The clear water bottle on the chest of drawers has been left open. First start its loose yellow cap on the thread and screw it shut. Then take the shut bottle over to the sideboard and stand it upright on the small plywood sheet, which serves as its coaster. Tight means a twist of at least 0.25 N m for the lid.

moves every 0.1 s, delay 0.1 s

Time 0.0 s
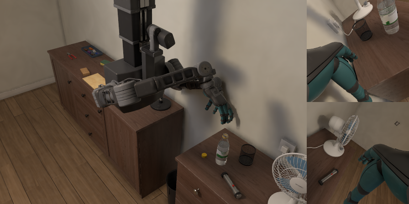C535 R572703515499600500563500422096t515488623i521606624m504606625r487607622e470666503 L605781609499600500438500579096t515512623i521394624m504394625r487393622e540767694

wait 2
Li501500500r500511501
Li502500500m501500500r500542494
Lm502500500r502564467
Lr503552448
Li501500500r503525455
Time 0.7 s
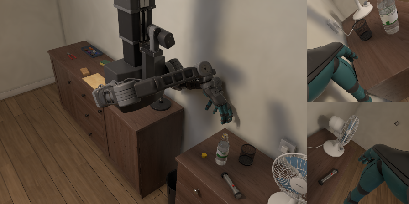C535 R572703515499600500563500422096t515488623i521606624m504606625r487607622e470666503 L605781609499600500438499579096t515512623i523395624m505394625r488436614e540767694

Lr501504475
hold
Lr500499496
R500498500 L500498500
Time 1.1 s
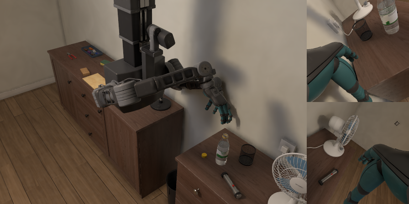C535 R572703515499600500563500422096t515488623i521606624m504606625r487607622e470666503 L605781609499600500438499579096t515512623i524395624m506394625r490460568e540767694

R500491500e500491500 L500491500e500491500
R500483500e500482500 L500483500e500482500
R500475500e500476500 L500475500e501476500
R500472500e500476501 L500472500e503477500
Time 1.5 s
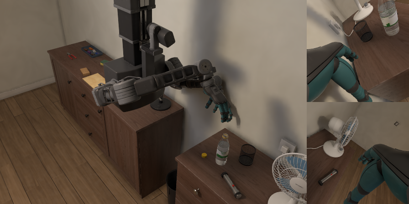C535 R572699515499600500563500422096t515488623i521606624m504606625r487607622e470663503 L605777609500600500438500579096t515512623i524395624m506394625r490459566e540764694

R500473500e500476501 L500473500e503478499
R500478500e500478500 L501477500e500478500
R500480500e500479500 L500479500e499478500
R500479500e500478500 L500479500e499478500
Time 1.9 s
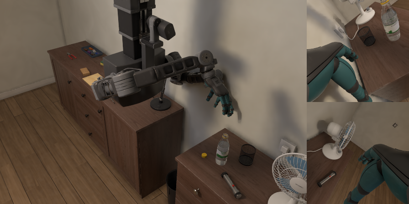C535 R572689515499600500563500422096t515488623i521606624m504606625r487607622e470653503 L605766609499600500438499579096t515512623i524395624m506394625r490459566e541755694

R500480500e500478500 L500481500e498478500
R500486500e500482498 L500487500e496480500
L500494500
hold
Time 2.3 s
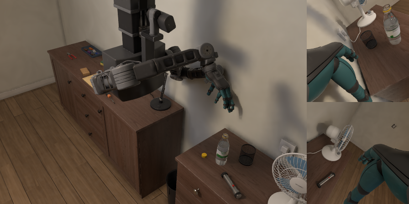C535 R572681515499600500563500422096t515488623i521606624m504606625r487607622e470645503 L605759609500600500438500579096t515512623i524395624m506394625r490459566e540746694

hold
hold
hold
R500505500501500499500 L500506492499496500500t500492501i500511501m500508500
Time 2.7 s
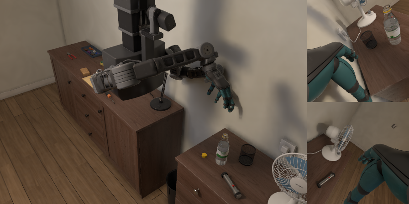C535 R572681515499600500563500422096t515488623i521606624m504606625r487607622e470644503 L605759609499600500438499579096t515512623i524395624m506394625r490459566e540745694

R501511501503499497500 L501514483498491501500t500488501i500515501m500512500
R502517500504498496500 L501522473497486502500t500488501i500513500m500512500
R502521501505498495500 L501526468496483502500t500488500i500509500m500512500
R502526501507498494500 L499529465496481502500t500494500m500505500
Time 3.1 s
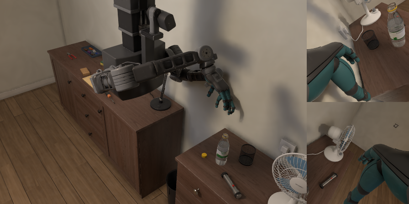C535 R572684515502600502563501423096t515488623i521606624m504606625r487607622e469646500 L606762605498600498432500573083t515503624i524407626m506403625r490459566e541749690

R502529501508498494500 L497529465496480502500t500494500m500505500
R503530501508498493500 L494527466497480502500t500496500i500502500m500501500
R503531501508498493500 L491526467497481502500t500489500i500505500m500505500r500500498
R503531500508498493500 L487524469498481502500t500496500i500501500m500502500r500500499
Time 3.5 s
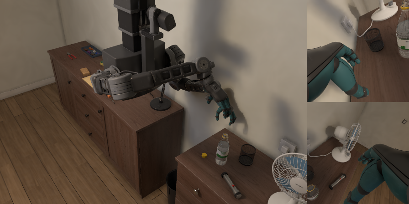C535 R574696516510599513566503425096t515488623i521606624m504606625r487607622e466654494 L605775589496600492413501549066t515493624i524414626m506412625r490459566e539758677

R503531500508497493500 L482522470499480501500t500502500i500499500r500501500
R503531501508497492500 L476517472500480500500t500505500r500500501e489511473
R502531501508498492500 L470514474501481500500e501506481
R503531502508498493500 L465509477503481499500e506505481
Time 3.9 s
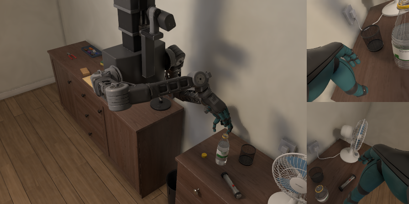C535 R575707517518595524569505428096t515488623i521606624m504606625r487607622e463663489 L600783578497599489404500527061t515490624i524415626m506414625r490460565e532764663

R504531501508498493500 L461505478504481499500e508506476
R503531500508498493500 L460503477504480500500e511506469
R503531501507498493500 L465503476504480500500e505507460
R503528501507499493500 L471504473504481500500e493506452
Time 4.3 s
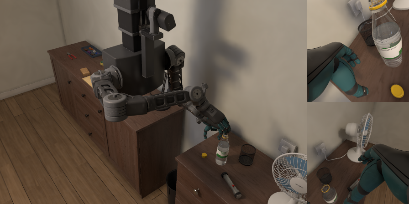C535 R577721518527589536572506431096t515488623i521606624m504606625r487607622e459673485 L584787567501600493400500496064t515492624i524414626m506414625r490460566e536766654

R502525500506499494500 L476506471504482501500
R502519501505499495500 L484507474503484502500e480501454
R502515501503499496500 L491506479502488502500e483499464
R500508500502500498500 L496504488501493501500
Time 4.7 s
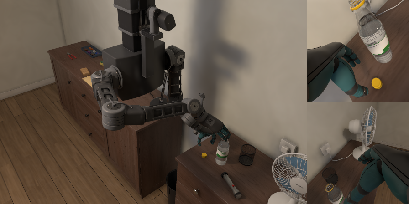C535 R578731519534583544574506433096t515488623i521606624m504606625r487607622e457682483 L574789556501600499404501470064t515492624i524414626m506414625r490460566e531768635

hold
hold
hold
L500511501t500496500i500504500m500504500
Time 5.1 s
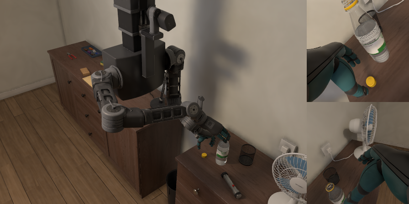C535 R578733519535582546574506433096t515488623i521606624m504606625r487607622e456684483 L573790553500600500407500464064t515492624i524414626m506414625r490460566e529768630

L500523501t500490500r500500499
L500532501501501501500t500497500r499500500
L501532501t501489499i500505500m500506499r500500499
L501526500t500503500i500501500m500501500r500500501
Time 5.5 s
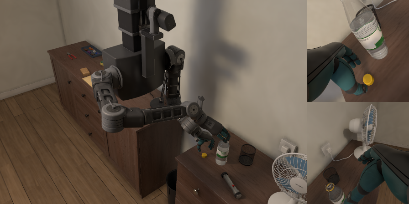C535 R578733519535582546574506433096t515488623i521606624m504606625r487607622e456684483 L573798554500600500406500465054t515486624i524418626m506417625r490460565e528768632

L500518501t500503500i500499500
L499509500i500498500
hold
hold
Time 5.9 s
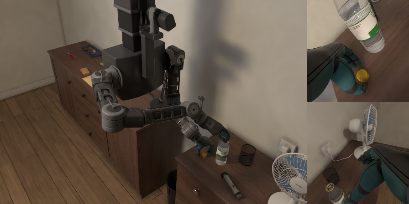C535 R578733519535582546574506433096t515488623i521606624m504606625r487607622e457684483 L573806554499600501406500465054t515488624i524418626m506419625r490460566e527768633

hold
L501500500
L501501499
L502503498
L501504499
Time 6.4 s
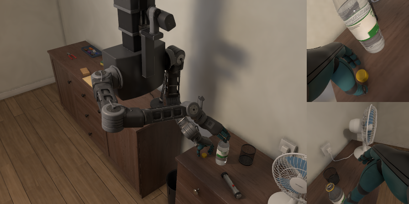C535 R578733519535582546574506433096t515488623i521606624m504606625r487607622e457684483 L573806554500600501406500465055t515489624i524418626m506418625r490460566e527768633

L500505500
L500505500
L500506500
L500500500
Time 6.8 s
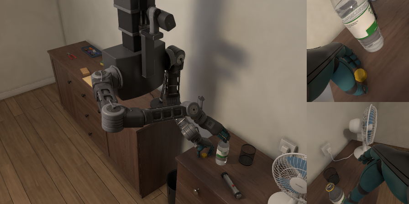C535 R578733519535582546574506433096t515488623i521606624m504606625r487607622e457684483 L574808553500600500406500465055t515489624i523418625m506419625r490460566e527768633

Lm501499500
hold
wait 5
L500499499i501499500
hold
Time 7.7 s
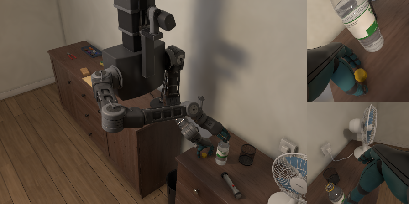C535 R578733519535582546574506433096t515488623i521606624m504606625r487607622e457684483 L574808553500600500406500465056t515489624i523418626m507418625r490460566e527768633

Li500499500
hold
Li499500500
Lt500495500i500505500m500505500
hold
Lt500495500i500505500m500505500
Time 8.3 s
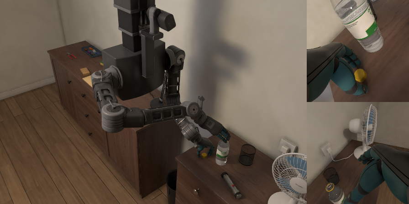C535 R578733519535582546574506433096t515488623i521606624m504606625r487607622e457684483 L574808553500600500406500465052t515487624i524420626m507420625r490460566e527768632

Lt500496500i500505500m500505500
Lt500496500i500505500m500505500
Lt500496500i500506500m500505500
Lt500496500i500506500m500505500
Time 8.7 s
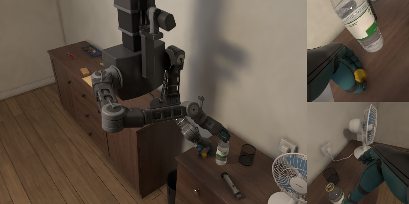C535 R578733519535582546574506433096t515488623i521606624m504606625r487607622e457684483 L574808553500600500406500465040t515482624i524426626m507427625r490460566e527768632

Lt500496500i500506500m500505500
Lt500496500i500506500m500505500
Lt500496500i500506500m500505500
Lt500496500i500506500m500505500
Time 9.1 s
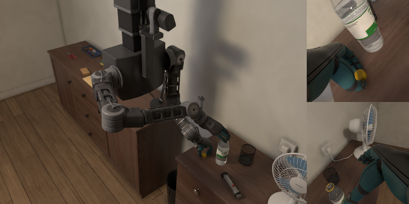C535 R578733519535582546574506433096t515488623i521606624m504606625r487607622e457684483 L574808553500600500406500465031t515478624i524432626m507432625r490460566e527768632

Lt499500500i500504500m500505500
Lt500496499i500502499m500501499
Lt500491498i499503499m500502499r500500498
Lt501486497i499504498m499503498r500500497
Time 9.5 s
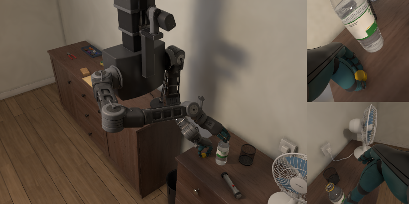C535 R578733519535582546574506433096t515488623i521606624m504606625r487607622e457684483 L574808553500600500406500465027t515477625i524436626m507435625r490460566e527768632

Li499505498
L500498501i499507498m500506498r500500497
L500488501m500506498r500500497
L502476502
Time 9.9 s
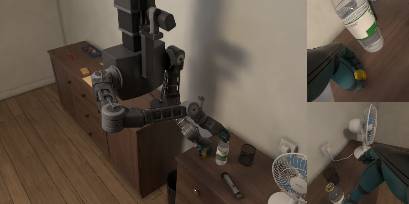C535 R578733519535582546574506433096t515488623i521606624m504606625r487607622e457684483 L574808553499600500406500465025t515475624i524436625m506435625r490459563e527768632

L512466508499502500500r500500497
R500501500 L524463516498505499500
R501508502502500498500 L535464522496508498500
R502518504505499496500 L538465523495510497500r500499497e524499528
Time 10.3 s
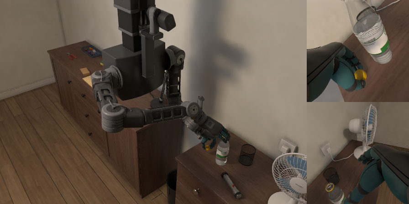C535 R578733519535582546574506433096t515488623i521606624m504606625r487607622e456684483 L580794558500600498405500470025t515475624i524436625m506435625r490459559e530768635

R503529505507499494500 L537464520493511494500e527497531
R504536505509499492500 L535461516491511491500e530494533
R504541506510499490500 L530460510490511490500t501488497r500499499e526493529
R504543506510499489500 L524459503490511488500e521493523
